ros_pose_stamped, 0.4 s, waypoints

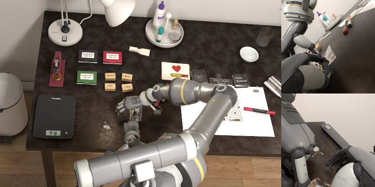R 541 -360 784, 14 19 -97, 60 77 24, 57, tips 13 4 105, 18 74 105, 4 74 105, -11 74 102, -22 72 92. L 475 -342 749, 24 -25 -94, -65 68 -35, 0, tips 27 -65 80, 24 -93 102, 5 -33 54, -8 -32 50, -18 -32 46. Camera -20 426 2360, 31 -48 -82, -72 -68 12
right_pose: {position: {x: 0.5410, y: -0.3596, z: 0.7844}, orientation: {x: 0.323, y: 0.939, z: 0.113, w: 0.038}}
right_gripper: {position: 0.0569}
right_thumb: {thumb_x: 0.0129, thumb_y: 0.0043, thumb_z: 0.1046}
right_index: {index_x: 0.0178, index_y: 0.0736, index_z: 0.1053}
right_middle: {middle_x: 0.0035, middle_y: 0.0740, middle_z: 0.1054}
right_ring: {ring_x: -0.0106, ring_y: 0.0745, ring_z: 0.1024}
right_little: {little_x: -0.0224, little_y: 0.0724, little_z: 0.0924}
left_pose: {position: {x: 0.4748, y: -0.3420, z: 0.7492}, orientation: {x: -0.367, y: 0.913, z: -0.165, w: 0.066}}
left_gripper: {position: 0.0000}
left_thumb: {thumb_x: 0.0273, thumb_y: -0.0655, thumb_z: 0.0796}
left_index: {index_x: 0.0241, index_y: -0.0930, index_z: 0.1020}
left_middle: {middle_x: 0.0046, middle_y: -0.0334, middle_z: 0.0536}
left_ring: {ring_x: -0.0084, ring_y: -0.0319, ring_z: 0.0496}
left_little: {little_x: -0.0184, little_y: -0.0317, little_z: 0.0456}

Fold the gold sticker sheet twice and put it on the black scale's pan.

right_pose: {position: {x: 0.5406, y: -0.3594, z: 0.7838}, orientation: {x: 0.325, y: 0.940, z: 0.099, w: 0.033}}
right_gripper: {position: 0.0554}
right_thumb: {thumb_x: 0.0129, thumb_y: 0.0059, thumb_z: 0.1043}
right_index: {index_x: 0.0179, index_y: 0.0734, index_z: 0.1053}
right_middle: {middle_x: 0.0035, middle_y: 0.0738, middle_z: 0.1054}
right_ring: {ring_x: -0.0106, ring_y: 0.0742, ring_z: 0.1024}
right_little: {little_x: -0.0230, little_y: 0.0750, little_z: 0.0914}
left_pose: {position: {x: 0.4752, y: -0.3412, z: 0.7468}, orientation: {x: -0.368, y: 0.913, z: -0.161, w: 0.066}}
left_thumb: {thumb_x: 0.0273, thumb_y: -0.0657, thumb_z: 0.0793}
left_index: {index_x: 0.0235, index_y: -0.0894, index_z: 0.1034}
left_middle: {middle_x: 0.0041, middle_y: -0.0333, middle_z: 0.0535}
left_ring: {ring_x: -0.0084, ring_y: -0.0320, ring_z: 0.0494}
left_little: {little_x: -0.0185, little_y: -0.0311, little_z: 0.0462}
